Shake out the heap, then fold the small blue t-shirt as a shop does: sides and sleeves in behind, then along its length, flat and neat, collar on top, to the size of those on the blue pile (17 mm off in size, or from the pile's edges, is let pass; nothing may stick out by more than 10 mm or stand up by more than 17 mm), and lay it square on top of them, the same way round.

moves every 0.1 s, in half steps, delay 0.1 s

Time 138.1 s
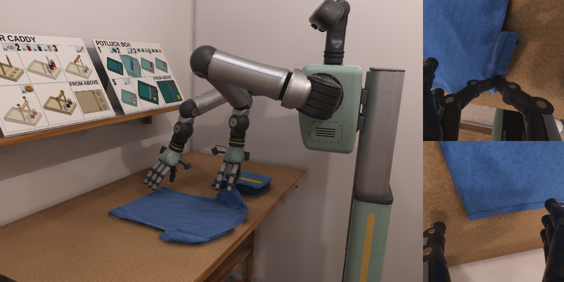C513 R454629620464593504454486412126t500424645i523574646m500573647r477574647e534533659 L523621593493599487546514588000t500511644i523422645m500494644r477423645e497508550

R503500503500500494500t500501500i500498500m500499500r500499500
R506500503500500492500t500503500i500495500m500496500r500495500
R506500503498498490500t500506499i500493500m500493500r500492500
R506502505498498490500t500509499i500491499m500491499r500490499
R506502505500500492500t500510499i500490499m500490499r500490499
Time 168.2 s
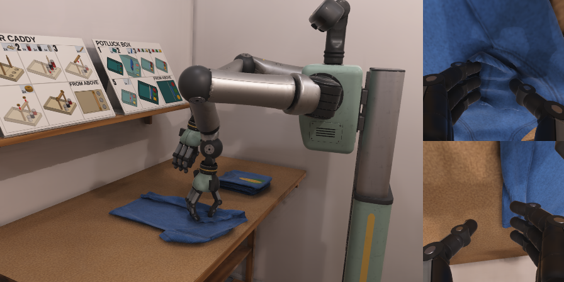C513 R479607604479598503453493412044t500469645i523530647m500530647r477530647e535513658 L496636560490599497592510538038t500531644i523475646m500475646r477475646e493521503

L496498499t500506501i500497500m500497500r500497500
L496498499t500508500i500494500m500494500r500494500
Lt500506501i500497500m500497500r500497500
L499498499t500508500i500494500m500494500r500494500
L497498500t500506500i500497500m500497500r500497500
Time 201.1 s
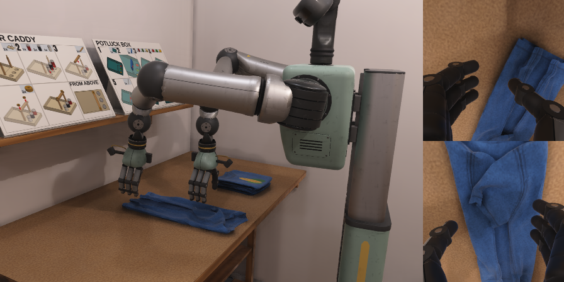C513 R500617565502600504453504412100t500441645i523559647m500559647r477560647e518508622 L436615562488599509516493599039t500529645i523472647m500472647r477472647e469519490

R470480529494468503500t500506500i500495500m500495500r500490500 L501496482503478494500
R466482534493468504500t500506500i500494500m500494500r500496500 L502496483503480494500
R467488535493470504500t500506500i500495500m500495500r500496500 L504498484503482494500
R469494534494472503500t500506500i500495500m500495500r500496500 L507498487503482494500
R474496528497478503500t500506500i500495500m500495500 L508498488501486496500
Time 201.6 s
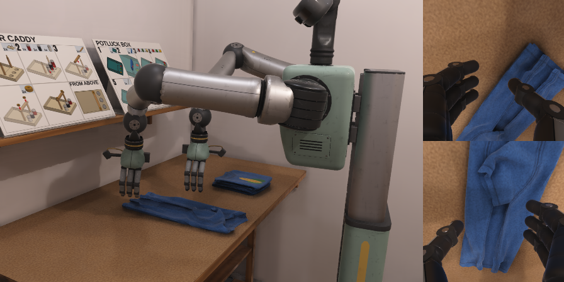C513 R490612574498600497485497401082t500450645i523550647m500550647r477549647e524503630 L436614557492599509494490599039t500529645i523472647m500472647r477472647e468520485

R482496519497484503500t500500499i500495500m500495500r500496500 L505498491501490499500
R492498509t500500499i500495500m500495500r500496500 L504498496
Rt500501500 L504498498
Rt500502500
Rt500501500
Rt500505500i500496500m500496500r500497500
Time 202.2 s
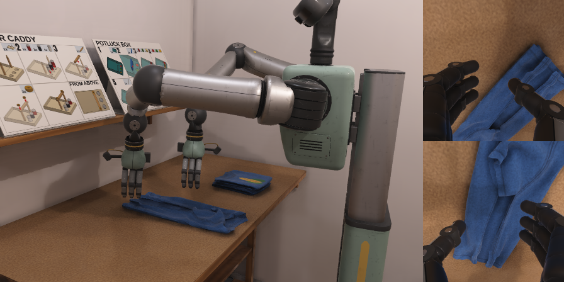C513 R487612577497600495495495400073t500453645i523543647m500544647r477544647e526503634 L437614555493599510488489599039t500529645i523472647m500472647r477472647e467521482

Rt500502500i500499500m500499500r500499500
Rt500504500i500499500m500498500r500498500
Rt500499500i500502500m500501500r500501500 L503498503
Rt500499500
Rt500499500 L503498500
Rm500501500
hold
B500500495
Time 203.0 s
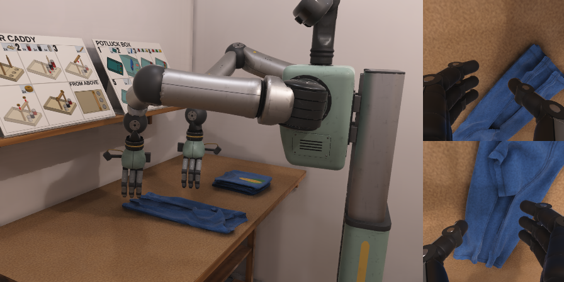C513 R487612577497600495495495400069t500456645i523543647m500542647r477543647e526503634 L437614556493599510488489599039t500529645i523472647m500472647r477472647e467521482

B500500481
B500500464
R503498503 B500500456
B500500459
B500500473
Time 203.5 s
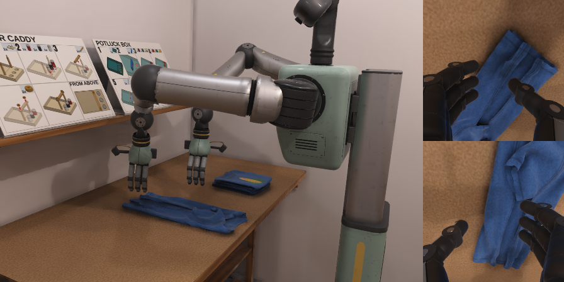C513 R493612588497600495484495401069t500456645i523543647m500542647r477543647e536503639 L442614572494599511499489599039t500529645i523472647m500472647r477472647e464521494

hold
hold
hold
hold
hold
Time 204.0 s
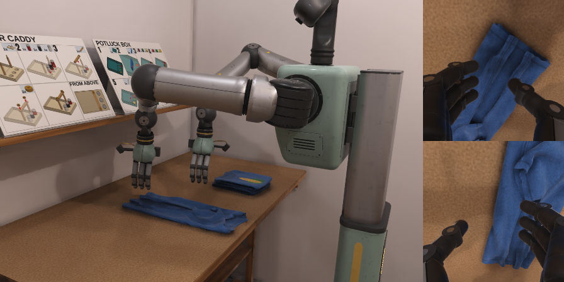C513 R495612591496600496481495402069t500456645i523543647m500542647r477543647e542503641 L443614576494599511502489599039t500529645i523472647m500472647r477472647e463521500

hold
hold
hold
R493498502501492501500 L498500496500494500500
R483498506501484501500t500502500i500498500m500498500r500499500 L496500496501488499500
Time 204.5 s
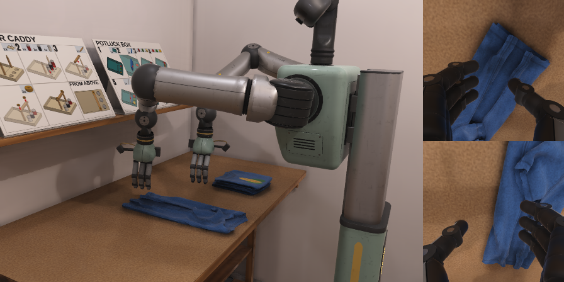C513 R495612591496600496482495402069t500456645i523543647m500542647r477543647e542503641 L443614576494599511501489599039t500529645i523472647m500472647r477472647e463521500

R475500509500478503500i500499500m500499500 L493502496503480497500
R469502512502472504500t500506500i500497500m500497500r500497500 L491504495501476496500
R467504515502470504500t500503500 L490504496501474496500
R465504514502470504500r500499500 L491506497501474496500
R465506514502470504500t500507500i500496500m500496500r500496500 L490508496501474499500
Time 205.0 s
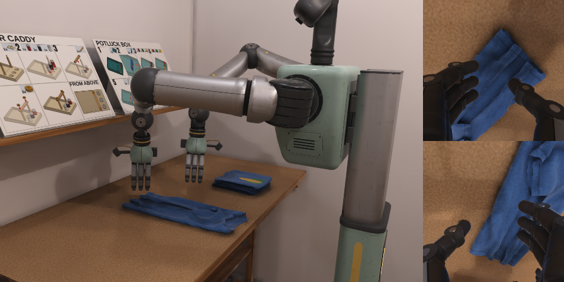C513 R487613594495600496503496400064t500459645i523541647m500540647r477541647e540503639 L441615576495599511483488598039t500529645i523472647m500472647r477472647e462523499

R462508514502470504500t500503500i500497500m500497500r500497500 L490506499501474499500r500501500
R461508515502468504500i500499500m500499500r500499500 L490506499501474496500
R461510515502468504500t500505499i500496499m500496499r500497499e484500479 L492508500501474496500
R461510515502470504500t500501500i500497500m500497500r500497500e481508479 L492510500503474497500
R462508514502470504500t500503500i500499500m500498500r500498500e483518486 L492510503503474497500i500501500m500501500
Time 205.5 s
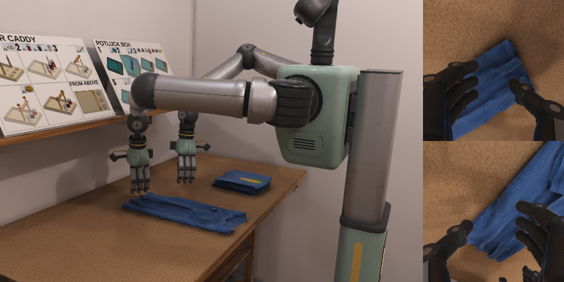C513 R475616599493600495535498406054t500464645i523537646m500536646r477537647e536503635 L437618575496599511457488589039t500529645i523472647m500472647r477473647e462526500

R461510515502470504500t500507499i500497500m500497500r500496500e483522486 L492510503500474497500
R460512517502470504500t500502500i500497500r500497500e483526486 L492510503500474497500
R458512516502468504500i500499500m500499500r500499500e480536487 L490512505501474496500
R459514514501470501500t500504500i500497500m500497500r500497500e477538481 L490512505500474494500t500499500
R457516514501470501500t500501500r500497500e472532468 L490514507498472493500
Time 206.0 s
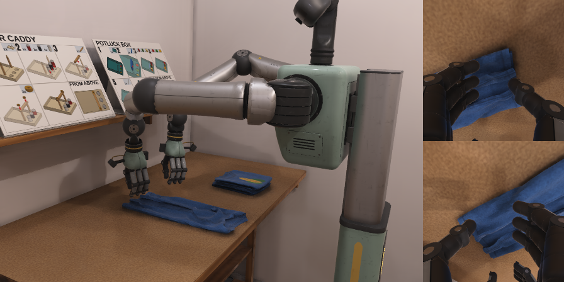C513 R464619603492599494561500420048t500467645i523534646m500533646r477534647e532509632 L434622576497599511436490576038t500529645i523473647m500473647r477473647e463530502

R455520510501468501500t500501500i500499500m500499500r500499500e471538464 L492514512497472494500
R454520509501468501500t500505499i500497500m500497500r500497499e469546460 L491516513498474496500
R452522510501470501500t500503500r500497500e467550453 L492518514498474496500i500501500m500501500r500501500
R454524509501472501500i500495500m500496500r500495500e468554443 L493516513498474493500
R459522508501474501500i500499500m500499500r500499500e470556442 L495512511498476493500
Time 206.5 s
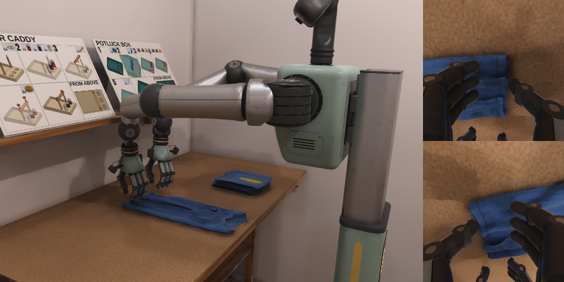C513 R450625606494600492581500441040t500472644i523530646m500530646r477530646e525519623 L431627580500600509418495557037t500528645i523473647m500473647r477473647e466534511

R468518505501480501500t500505500i500497500m500497500r500498500e474550446 L495510509498482496500
R479510502501486501500t500501500r500498500e480538454 L499506507500488500500
R493506499t500503500 L503504503500494500500
R500496500t500498500
Ri500499500
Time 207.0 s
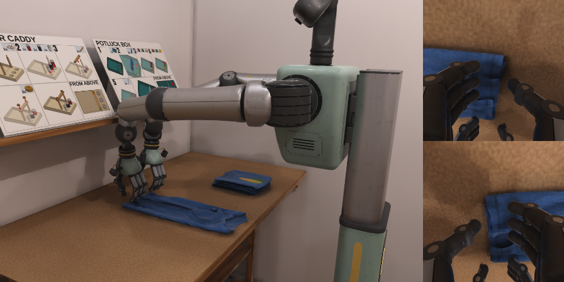C513 R443629607495600492588501453034t500474644i523527646m500526646r477527646e520529612 L429629582503600508411498546037t500528645i523474647m500474647r477474647e469537518

hold
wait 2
R506498500
R508498500
hold
hold
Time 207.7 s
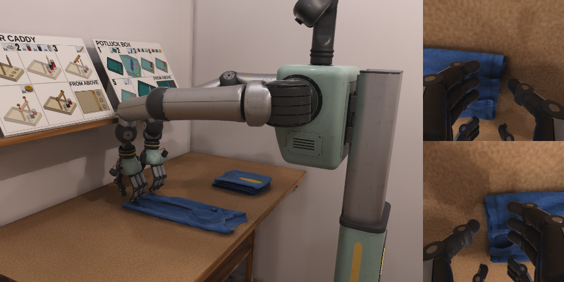C513 R443629607495600492588501453036t500472644i523526646m500526646r477526646e520528612 L429629582503600508411498546037t500528645i523474647m500474647r477474647e469537518

hold
R504504498 L503504497
R504510498501500499500 L503510497499500499500
R504516498500500497500 L503518500
R504518501500500497500 L504520501496500499500
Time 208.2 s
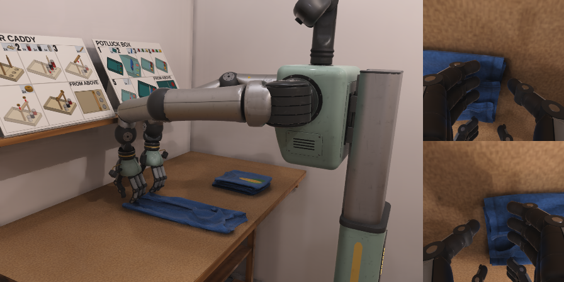C513 R444631607495600493588500453036t500472644i523526646m500526646r477526646e520530611 L429631582503600508411499547037t500528645i523474647m500474647r477474647e469537519

R506520503498498493500 L507526496493500496500e531516554
R500520503498498490500e488552440 L508528500493502493500e542520564
R494516503498500493500e493546446 L504524504493502493500e544522561
R495512506498500496500e496528469 Le535524547
R496508510499500499500 L496506510499500499500 B500500500
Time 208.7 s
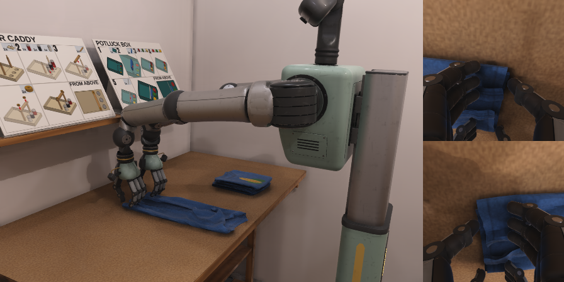C513 R445634605501600492589495454036t500472644i523526646m500526646r477526646e517540600 L429633580506600504411503546037t500528645i523474647m500474647r477474647e478541531

hold
hold
hold
hold
L496506507
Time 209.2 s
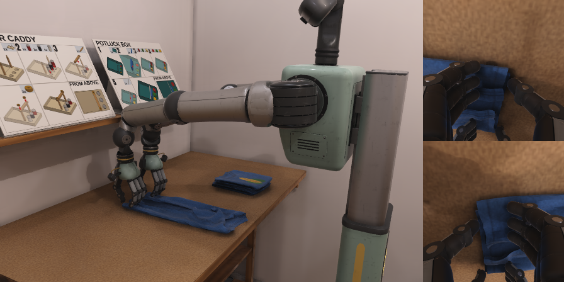C513 R445634606501600492589495454036t500472644i523526646m500526646r477526646e517540599 L429633579506600504411503545037t500528645i523474647m500474647r477474647e478541531

L503506503499500499500
R495506506 L506504500
L507498498e479496470
L503496497
L496500496
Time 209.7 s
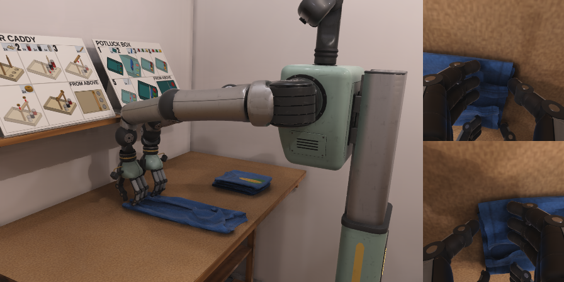C513 R445634607501600491589495454036t500472644i523526646m500526646r477526646e517540599 L432632580506600504411504546037t500528645i523474647m500474647r477474647e474540527

hold
hold
L497502500500500500500 B500500500
R497504500 L496504499
R497506500 L497508500
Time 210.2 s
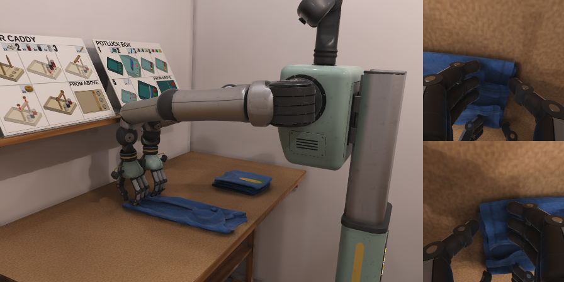C513 R445634607501600491589495454036t500472644i523526646m500526646r477526646e517540599 L432632580506600503412504546037t500528645i523474647m500474647r477474647e474539526

R499508501 L496510499
R499510501 L497512497
R496510502 L500516497
R496510502 L500518497
R497510500 L501520496
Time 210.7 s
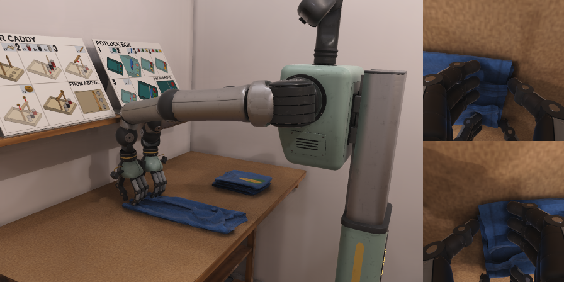C513 R445636607501600491588495454036t500472644i523526646m500526646r477526646e518542599 L431632581505600504411503546037t500528645i523474647m500474647r477474647e474540526

R496510502 L503522494
R496510502 L503524494
R496512502 L501524496
R494512503 L500524494
Ri500501501m500501501 L498524496
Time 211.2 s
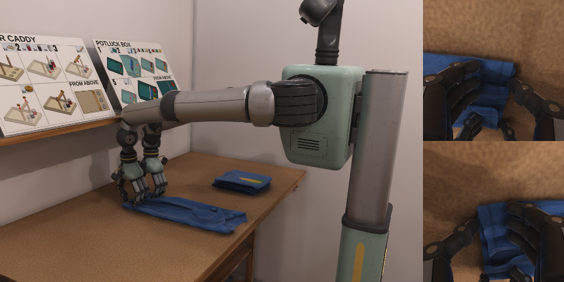C513 R445637607501600491589495454035t500472644i523525646m500525646r477526646e518543598 L432634580505600504411503546037t500528645i523474647m500474647r477474647e475541527

L497522497
Ri500502501m500502501
hold
Rm500503501
Ri500502501m500502501 Lt500499500m500501500r500501500
Ri500501500 L499520499t500498500
R496512502t500504499i500498500m500498500r500498500 L500522497t500493498i500503499m500504499r500503499
Rt500509498i500496499m500496499r500495499 L501524496t500488497i500506499m500506499r500506499
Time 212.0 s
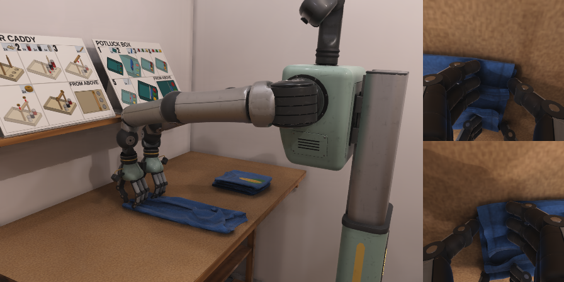C513 R445637606501600492588495454035t500472644i523525646m500524646r477526646e518543598 L432634580505600504411502546036t500528645i523474647m500474647r477474647e475541528

R496512502t500513497i500494499m500494499r500494499 L500524497t500486495i500507498m500507498r500507498
R496512502t500511497i500494499r500494499 L500524497t500489497i500506499m500506499r500507499
R494512503t500508498i500494499m500494499r500495499 L500520497t500492498i500506499m500505499r500506499
R494512503t500506498i500494499m500494499r500495499 Lm500505499
Rt500505499r500495499 L497512497t500496500i500504500m500504500r500504500
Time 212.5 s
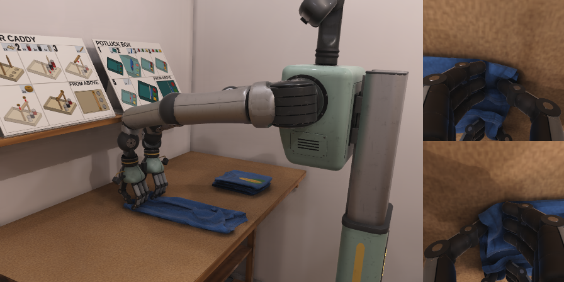C513 R446637606501600491588495454018t500484642i523520645m500519645r477519645e518542599 L433637580506600504412503546013t500513641i523482645m500482645r477483645e474542526

R496510504i500495500m500495500 L497514497t500496500i500504500m500504500r500504500
R497508503t500503500i500495500r500497500 L497512497i500504500m500504500
R497510503t500503500i500495500m500495500r500497500 L497514497t500496499i500504499m500504499r500504499
R497510503i500495500r500497500 L497512497t500496499i500504500m500504500
R497508503t500503500m500495500r500497500 L500512497i500504500m500504500r500503500
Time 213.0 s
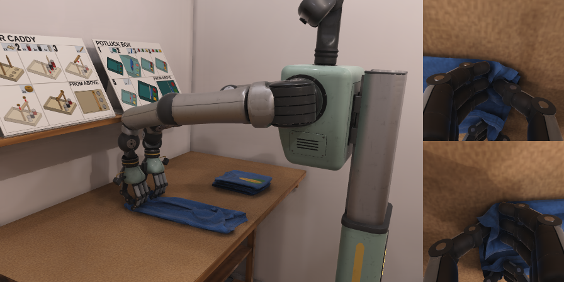C513 R447637606501600491588495454008t500489641i523516645m500515645r477515645e518541600 L434637579506600504412504546004t500509641i523486645m500487645r477487645e473542525

R497508503i500495500r500497500 Lm500504500r500503500
R499508501t500503499i500494499m500495499r500497499 L497512497t500497500i500503500
Rt500503499m500495499r500497499 L498510496i500503500m500504500r500503500
R499506501i500495499m500495499r500497499 L500510497t500496499i500504500
R501506501 L500510497m500505499
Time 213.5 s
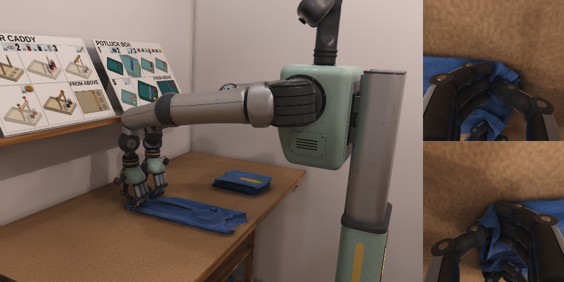C513 R447637605502600491588494454003t500492641i523512645m500512645r477511644e518540602 L434637579506600503412504546000t500507641i523489645m500489645r477491645e472542523

R503506500t500503499r500498500 L501508496t500495498i500504499r500502499
Ri500497499 L501508496
Rm500496499 L501508496m500505499
R501504501t500504499i500497500r500498500 L501506496
Lr500501500
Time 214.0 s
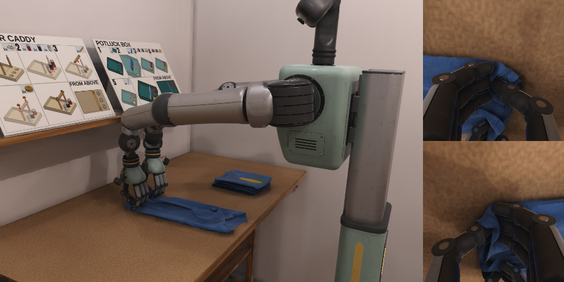C513 R447637605502600491588494454002t500492641i523510644m500511645r477509644e518538604 L434637579506600503412504546000t500507642i523491645m500489645r477493644e471541521

Rm500495499
Rt500504499i500497500
R503504500m500494499r500498500 Lt500494498i500502500r500501500
Rt500505499 L501504496
Rt500505498i500497499
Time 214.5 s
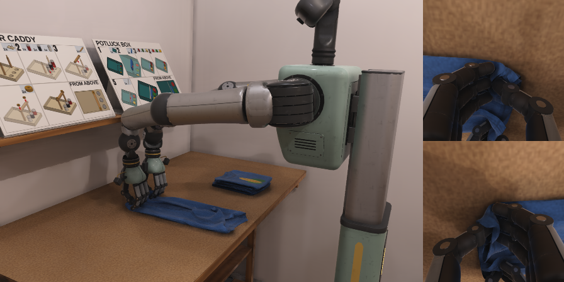C513 R447637605502600491588495454001t500492642i523508645m500511646r477508645e518538605 L435637579506600503412504546000t500507642i523492645m500489645r477493644e471541520

Rt500506498m500493498r500498499 Li500502500m500506499r500501500
R503504500i500497499r500497499 L501506496
Ri500497499 Li500503499r500501500
Lt500493497
Lm500506498r500501500
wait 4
Lr500501500
hold
hold
R506504500502500504500 L503506494503500503500m500507498
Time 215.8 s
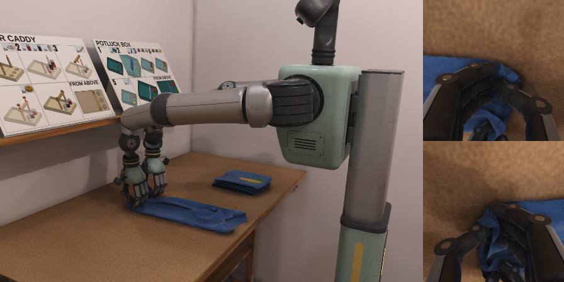C513 R447637605501600491588495454001t500493642i523506645m500511646r477506644e518538605 L434637579506600503411504546000t500507642i523495644m500489646r477495645e471541520

R507500498505500510500 L504502493504500507500
R511496497508502515500 L507496493507498512500
R515488495508502518500 L511490491510498515500
R517480494506502520500 L515484490512500517500
R517474491506502520500t500506497i500498500m500492498 L517478491510500515500t500493497i500501500
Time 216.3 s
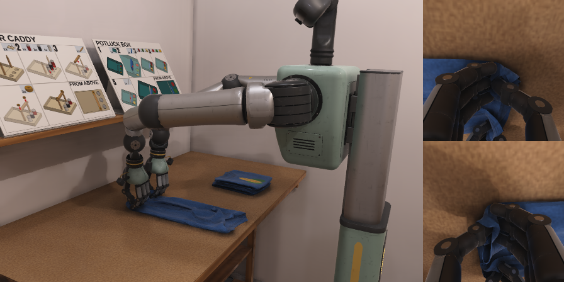C513 R449636605490599496588507453001t500493642i523505644m500511646r477506644e522532619 L435636578497599510411492546000t500506642i523495644m500489646r477495644e466541508

R518468490506502517500 L515470492510498512500
R520464491505500513500 L517466491510498510500
R520462491502500510500r500498500 L520464491509500508500r500501499
R521462489502500510500t500507497 L524462492506500508500
R524464489502500507500 L525462491503500506500m500508497r500501500
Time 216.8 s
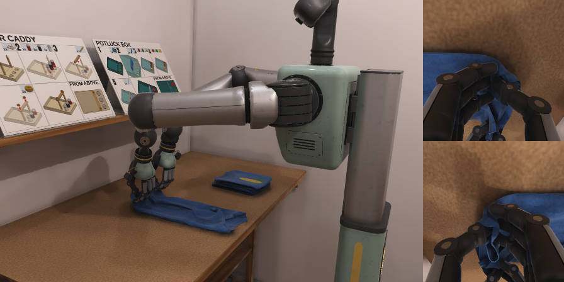C513 R453627602476597501585521452000t500493642i523504644m500511647r477505644e529524631 L439627576486597518413479544000t500506642i523496644m500489647r477496644e462538493

R525464488502500504500m500492497 L525464488503500503500
R525466485 L524466484
R525468485 L524468484501500499500
R526472486497502500500 L522472485501500499500
R525474488m500491497 L522476488501500499500
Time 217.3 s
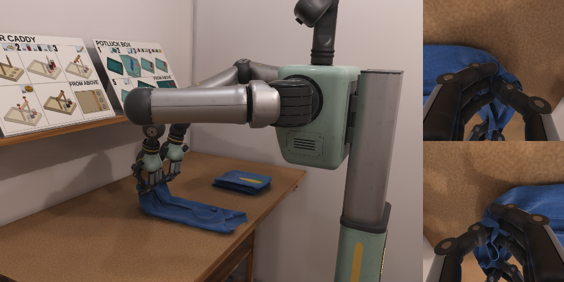C513 R459618599473596501585524453000t500493642i523504644m500511647r477504645e533518636 L446618572484597521413476543000t500506642i523496644m500489647r477496644e461534486

R520478494i500499499 L520480494e500488494
R514486494 L515484495e499482499
R508494497i500499500 L508492497
hold
R500494500
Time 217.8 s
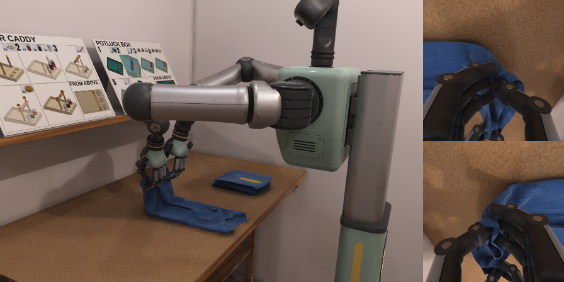C513 R463615597474596501584524452000t500493643i523503644m500511647r477504645e536516639 L449615570484597521413477543000t500506642i523496644m500489647r477496644e461531484

hold
Rt500508497
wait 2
R500498500i500499500r500498500 L504500501
Rm500490497
L503498500
Rt500508496i500498499
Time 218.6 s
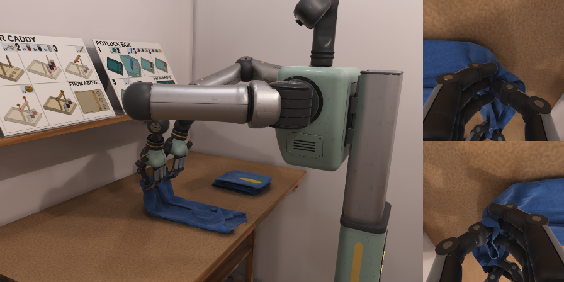C513 R462614597474596501584523452000t500493643i523503645m500511647r477503645e535515638 L449615571485597521413477543000t500506642i523496644m500489647r477496644e461531484

hold
R507494498t500509496 L506494497
R514488494r500499499 L512488493
R524478489499498501500 L522478488e498486490
R533472485m500489496e507490507 L532472483501500499500e501470487
R538472480499500499500e510484510 L538472480e504468484
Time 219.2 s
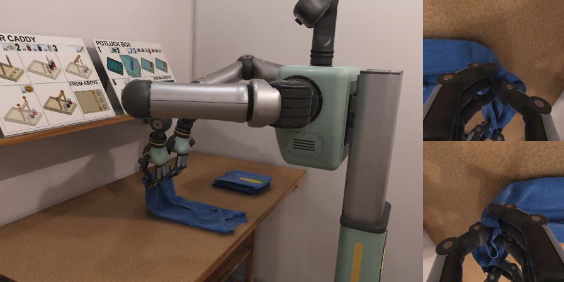C513 R465612596473596500585524452000t500493643i523502644m500511647r477503644e537514640 L451612569485596521413477543000t500506642i523496644m500489647r477496644e460529483

R539476479r500499500 L539476479500500497500e501472484
R538478480497500500500 L538478480e501470484
R542484482 L539484479500500497500e502476489
R543484480499500499500 L542486479e503484491
R546486477 L543488477499500499500
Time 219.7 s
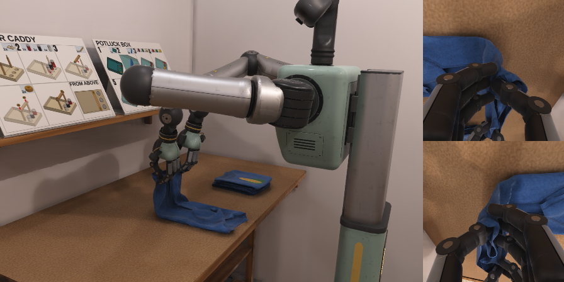C513 R476605590473596498585523452000t500493643i523502644m500511647r477502644e540510643 L463606563487597522412478542000t500506642i523496644m500489647r477496644e461521478

R544488476500500497500 L543488477e501488490
R544494476 L544492476500500497500e504478493
R544498476499500499500 L546494474e504478493
R545500479499500499500 L546498477e503488497
R545504479 L545504479
